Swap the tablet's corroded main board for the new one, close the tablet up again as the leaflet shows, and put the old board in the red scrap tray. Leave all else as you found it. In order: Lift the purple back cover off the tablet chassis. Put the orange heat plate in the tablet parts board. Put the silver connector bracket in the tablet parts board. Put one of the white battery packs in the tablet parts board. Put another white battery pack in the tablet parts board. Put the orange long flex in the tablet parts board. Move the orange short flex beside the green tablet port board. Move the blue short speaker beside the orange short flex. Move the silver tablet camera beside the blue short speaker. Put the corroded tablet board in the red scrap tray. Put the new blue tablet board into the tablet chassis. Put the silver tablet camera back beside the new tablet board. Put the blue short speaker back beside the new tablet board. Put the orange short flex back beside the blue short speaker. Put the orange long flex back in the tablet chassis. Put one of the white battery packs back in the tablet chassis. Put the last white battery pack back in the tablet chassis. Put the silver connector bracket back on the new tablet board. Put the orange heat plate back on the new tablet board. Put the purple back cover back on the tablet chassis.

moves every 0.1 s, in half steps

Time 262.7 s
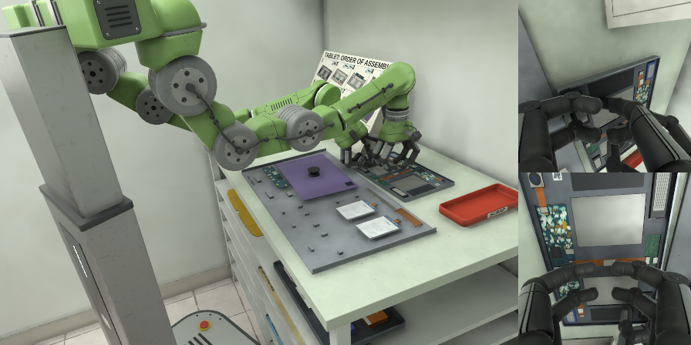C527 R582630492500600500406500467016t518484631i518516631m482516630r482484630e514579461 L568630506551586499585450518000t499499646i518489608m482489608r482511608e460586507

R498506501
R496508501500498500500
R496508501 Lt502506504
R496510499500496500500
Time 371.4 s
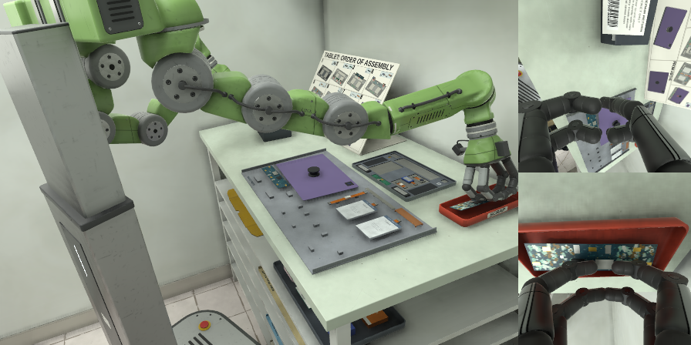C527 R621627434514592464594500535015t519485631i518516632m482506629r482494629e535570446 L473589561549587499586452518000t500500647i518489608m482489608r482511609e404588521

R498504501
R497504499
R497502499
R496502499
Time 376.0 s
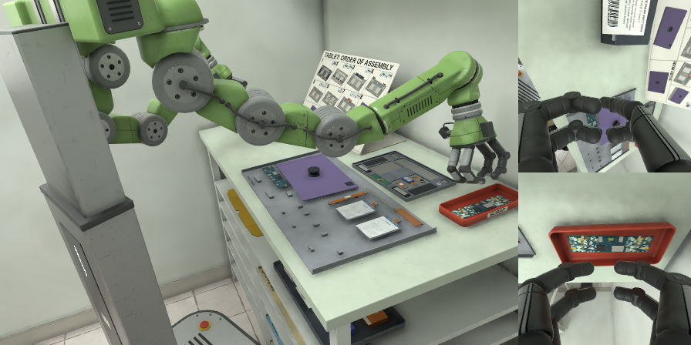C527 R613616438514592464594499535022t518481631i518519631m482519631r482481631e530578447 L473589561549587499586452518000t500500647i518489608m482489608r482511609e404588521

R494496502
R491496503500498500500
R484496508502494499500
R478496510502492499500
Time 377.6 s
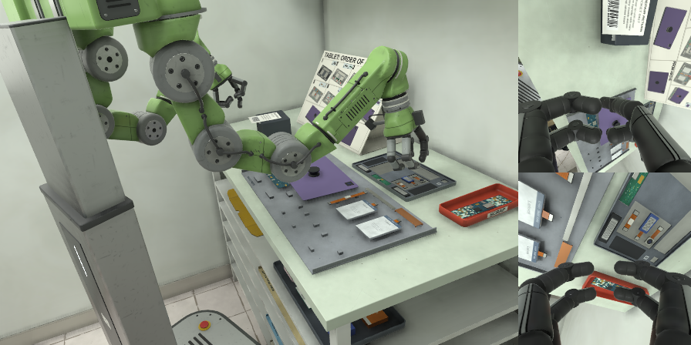C527 R580611459523596483562499578022t518481631i518519631m482519631r482481631e502591449 L472589561549587499586452518000t500500647i518489608m482489608r482511609e403587521

R430498542503468508500
R433498543503468508500
R435500543503468508500
R435502543503470509500
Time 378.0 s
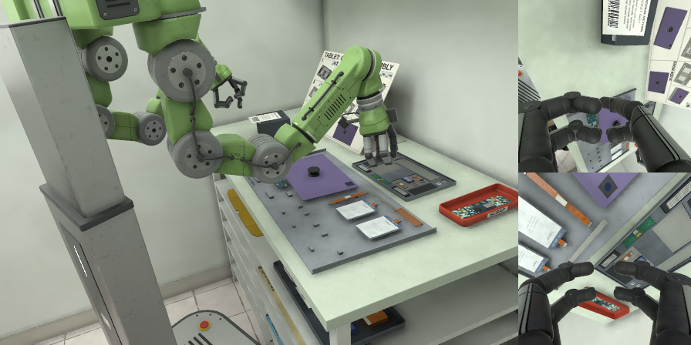C527 R566611468522597490543499590022t518481631i518519631m482519631r482481631e491590449 L472590561549587499586452518000t500500647i518489608m482489608r482511609e403587521

R433504543503470509500
R433506543501468508500
R433504543501468508500
R433502543501470508500
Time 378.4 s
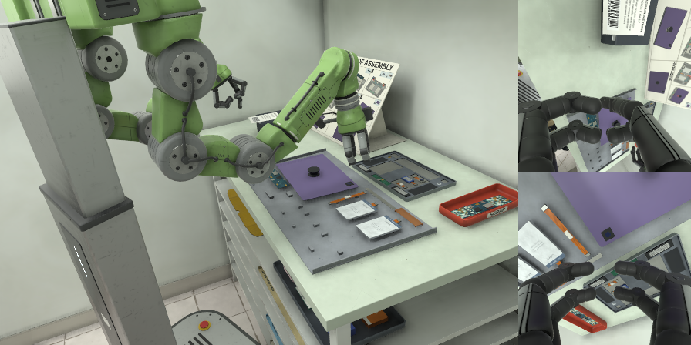C527 R552612478519598496522500597022t518481631i518519631m482519631r482481631e482589448 L472590561549587499586452518000t500500647i518489608m482489608r482511609e403587521

R433502543501470508500
R433502545501468508500
R437502544501468508500
R438504541501468508500
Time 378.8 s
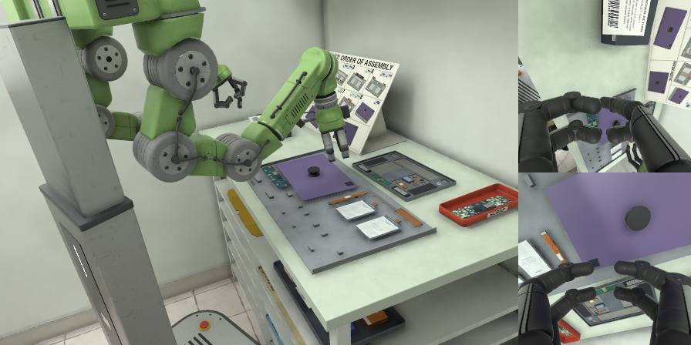C527 R539612487514599499500501600022t518481631i518519631m482519631r482481631e475586447 L472590561549587499586452518000t500500647i518489608m482489608r482511609e403587521

R437504542501470508500
R435504543499470509500 Le504506505
R435506543498470507500
R435510543500470506500
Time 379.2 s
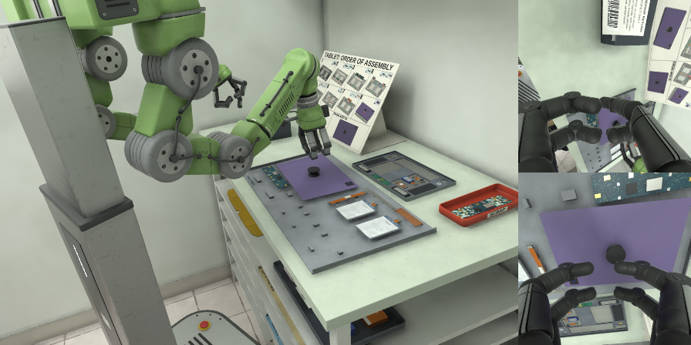C527 R526614496509600501478501598022t518481631i518519631m482519631r482481631e470584447 L472589561549587499586452518000t500500647i518489608m482489608r482511609e404588521

R433512539499478504500
R433516537499490504500
R436522534
R438526533
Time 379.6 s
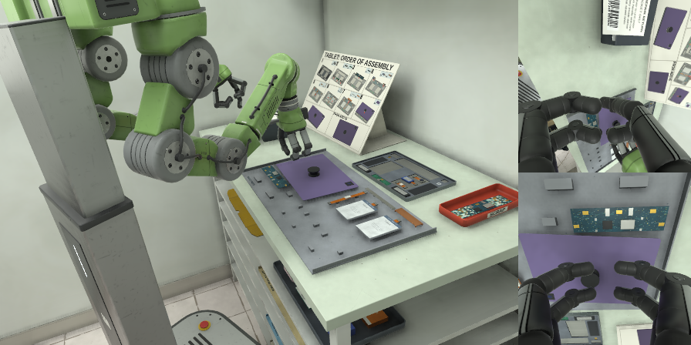C527 R512617505507600501469501595022t518481631i518519631m482519631r482481631e467586447 L472590561549587499586452518000t500500647i518489608m482489608r482511609e404588521

R444524529
R454524525
R466528519
R478532510
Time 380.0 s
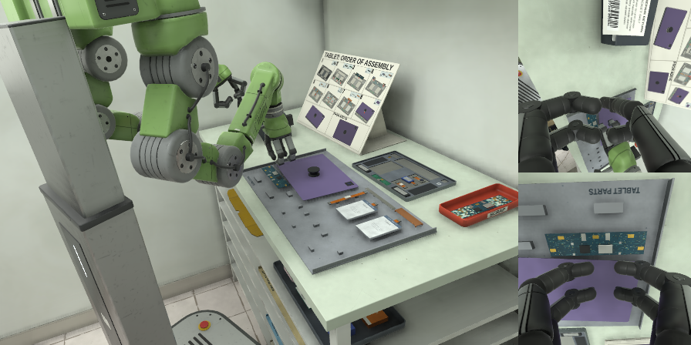C527 R502623510507600501469501595022t518481631i518519631m482519631r482481631e465591447 L472590561549587499586452518000t500500647i518489608m482489608r482511609e404588521

R491528503
R498524501
R499516498
R499510498
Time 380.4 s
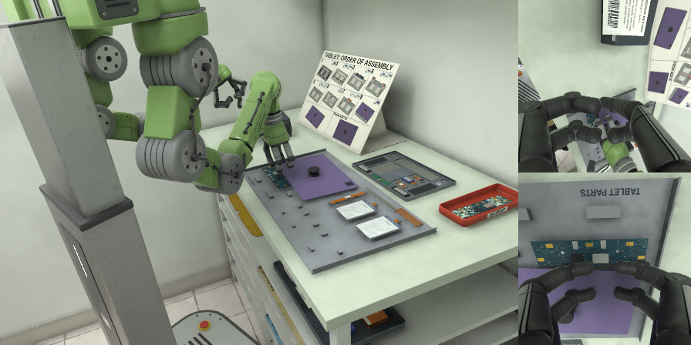C527 R501628511506600501469501595022t518481631i518519631m482519631r482481631e464596447 L472590561549587499586452518000t500500647i518489608m482489608r482511609e404588521

R497504499
hold
hold
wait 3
R503500497
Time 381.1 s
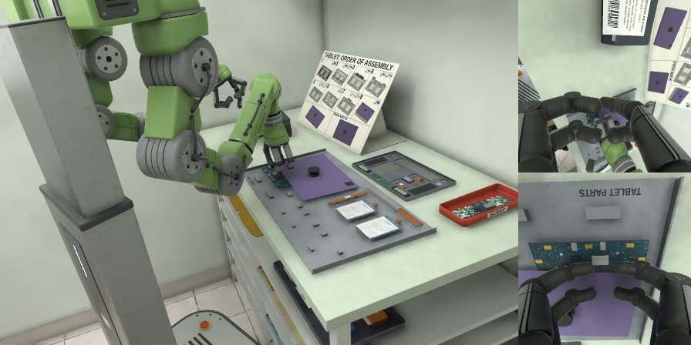C527 R501629511506600502469500595022t518481631i518519631m482519631r482481631e464596447 L472590561549587499586452518000t500500647i518489608m482489608r482511609e404588521

R503502497
hold
hold
hold
R499500496
